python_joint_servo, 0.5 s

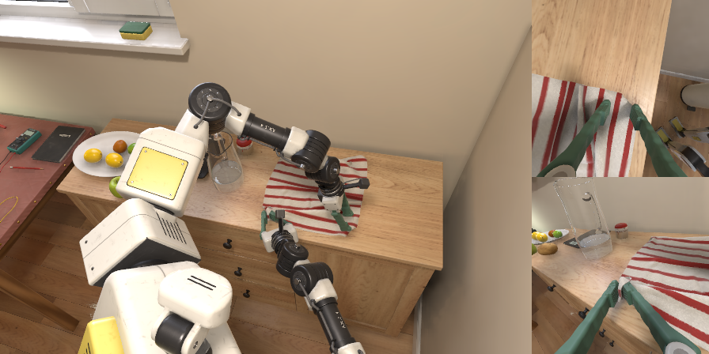R joints 91 -17 -84 73 -21 -20 -122, 465 427 34, 14 90 -40, 99 -16 0, 1. L joints -31 141 52 100 -47 8 -72, 667 275 39, 23 -21 -95, -68 -73 -1, 39. Torso joints 306. Camera 238 -212 1038, 23 60 -77, 87 -47 -11
right.servo_j([1.582, -0.293, -1.461, 1.271, -0.361, -0.357, -2.130])
right.gripper.move(0.001)
left.servo_j([-0.542, 2.455, 0.906, 1.745, -0.821, 0.143, -1.257])
left.gripper.move(0.039)
torso.move(0.306)

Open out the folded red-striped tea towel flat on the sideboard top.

right.servo_j([1.583, -0.294, -1.460, 1.270, -0.362, -0.356, -2.130])
right.gripper.move(0.000)
left.servo_j([-0.583, 2.422, 0.906, 1.778, -0.805, 0.090, -1.272])
